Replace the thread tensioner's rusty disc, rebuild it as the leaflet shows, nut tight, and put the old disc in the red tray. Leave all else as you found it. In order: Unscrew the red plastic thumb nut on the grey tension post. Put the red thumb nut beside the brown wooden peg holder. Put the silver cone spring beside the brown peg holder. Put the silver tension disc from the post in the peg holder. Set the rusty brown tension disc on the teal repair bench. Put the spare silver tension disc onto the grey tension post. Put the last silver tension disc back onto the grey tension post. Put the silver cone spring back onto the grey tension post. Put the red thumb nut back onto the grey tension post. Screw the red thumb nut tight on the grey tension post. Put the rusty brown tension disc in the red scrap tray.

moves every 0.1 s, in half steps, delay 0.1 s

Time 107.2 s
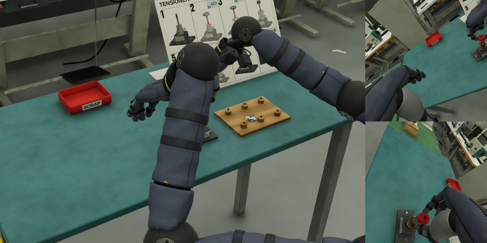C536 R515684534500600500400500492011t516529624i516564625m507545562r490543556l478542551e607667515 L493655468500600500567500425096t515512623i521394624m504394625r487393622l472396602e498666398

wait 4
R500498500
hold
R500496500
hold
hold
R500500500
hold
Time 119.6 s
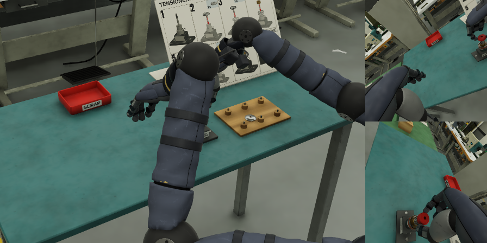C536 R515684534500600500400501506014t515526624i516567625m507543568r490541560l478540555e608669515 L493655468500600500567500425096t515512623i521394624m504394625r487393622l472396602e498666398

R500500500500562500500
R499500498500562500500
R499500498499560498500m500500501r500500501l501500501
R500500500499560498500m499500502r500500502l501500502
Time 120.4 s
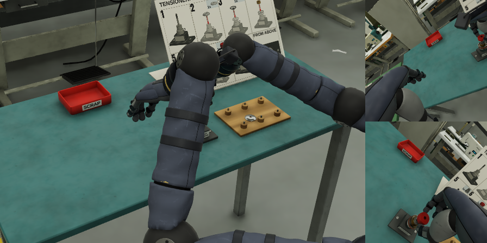C536 R515684534500600499442501581015t515526624i516568626m506543572r490541564l479539558e603670511 L493655468500600500567500425096t515512623i521394624m504394625r487393622l472396602e498666398

Rm500500502
Rm500501502r500499501
hold
hold
hold
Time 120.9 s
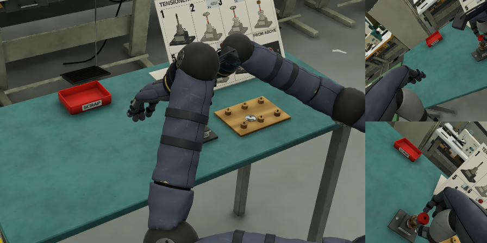C536 R515684534500600499443501582015t515526624i516568626m506544574r490540566l479539559e603670510 L493655468500600500567500425096t515512623i521394624m504394625r487393622l472396602e498666398

Rt500501500i499499500
Rt500505500i500495500
hold
Rt500500499i500494500
Rt500504499i500496499m500500499
Rt501509498i501491497m500500497r500501498l500500499
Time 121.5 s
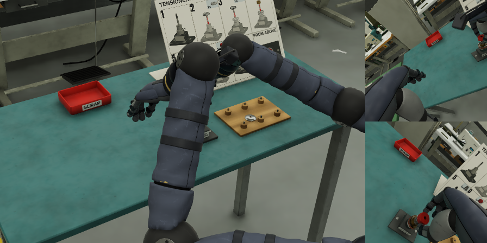C536 R515684534500600499443501582013t515527624i515565626m506544574r490540566l479539559e603670510 L493655468500600500567500425096t515512623i521394624m504394625r487393622l472396602e498666398

Rt501514497i502487496r500500497l501500497
Rm500500497r500500497
Rt501514496i502487496m500500497r500500497l501501497
Rm500500497r500500497
Rm500500497r500500497l500500498
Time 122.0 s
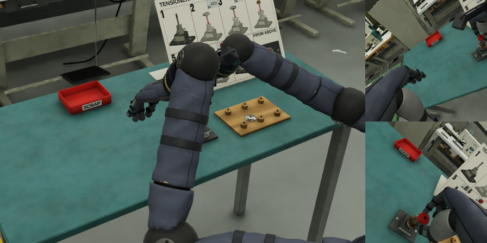C536 R515684534500600499443501582011t515528624i515564625m507544570r490540562l479540556e603670510 L493655468500600500567500425096t515512623i521394624m504394625r487393622l472396602e498666398

Rm500500497r500500497l500500498
hold
Rm500500497r500501497l500501498
hold
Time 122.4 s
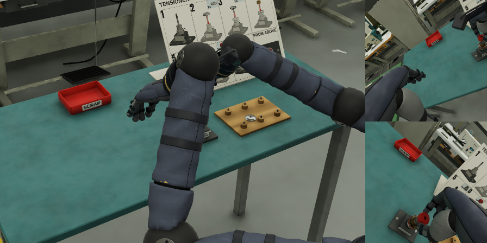C536 R515684534500600499443501582011t515529624i515564625m507544567r490540559l479540553e603670510 L493655468500600500567500425096t515512623i521394624m504394625r487393622l472396602e498666398

Rm500500497l500501498
hold
Rm500501498r500501499
hold
R500498500500494500500
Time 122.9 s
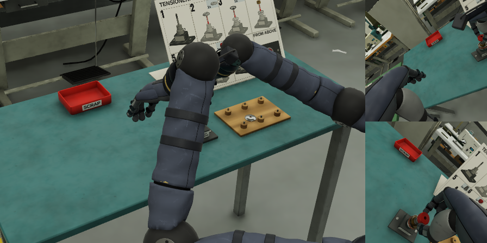C536 R515684534500600499443501582011t515529624i515564625m507545563r490541556l478542551e603670510 L493655468500600500567500425096t515512623i521394624m504394625r487393622l472396602e498666398

R500500500500472500500r499502499
R500500500500450500500
R500498500500440500500
R500498500500438500500
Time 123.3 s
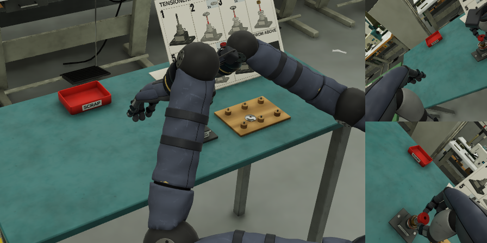C536 R515684534501600499424501565011t515529624i515564625m507545562r490543556l478542551e605671512 L493655468500600500566500425096t515512623i521394624m504394625r487393622l472396602e498666398

R502500499500438500500
R502500499500440503500
R501500502498440501500
R501498502500440500500
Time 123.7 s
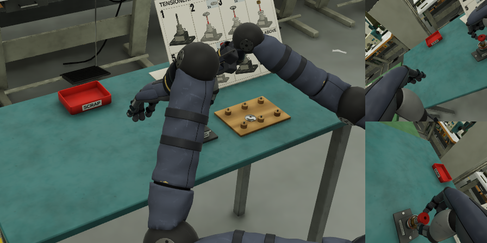C536 R516684534500600499403501523011t515529624i515564625m507545562r490543556l478542551e608672515 L493655468500600500566500425096t515512623i521394624m504394625r487393622l472396602e498666398

R500498500500444500500
R500498500501466502500
hold
hold
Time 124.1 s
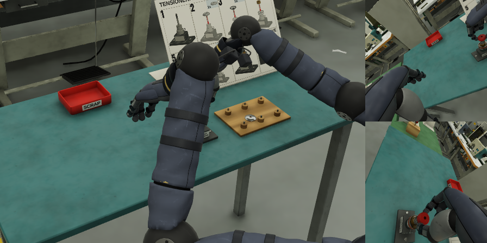C536 R515684534500600500400500491011t516529624i515564625m507545562r490543556l478542551e606668514 L493655468500600500567500425096t515512623i521394624m504394625r487393622l472396602e498666398

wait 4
R502496499t499513497
hold
R500496500
hold
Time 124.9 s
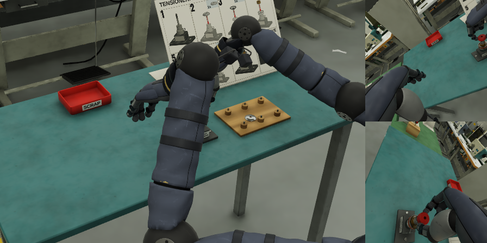C536 R515684534500600500400500492011t515529624i515564625m507545562r490543556l478542551e607668514 L493655468500600500567500425096t515512623i521394624m504394625r487393622l472396602e498666398

R500494500
hold
R500500500
hold
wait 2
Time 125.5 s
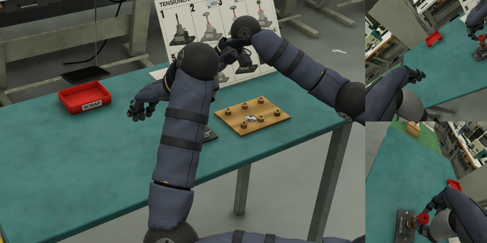C536 R515684534500600500400500492013t516527625i515565626m507545562r490543556l478542551e606668514 L493655468500600500567500425096t515512623i521394624m504394625r487393622l472396602e498666398

hold
hold
hold
hold
hold
Rt501514496
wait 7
Rt500508498i501492498
Rt500501500i500499500
Rt500499500i500501500
R500500500t500498500i500502500
Rt500498500i500502500
hold
hold
Rm500499504r500498504l500499503
Ri500501500m500498507
Rm500499508r500498507l501498506
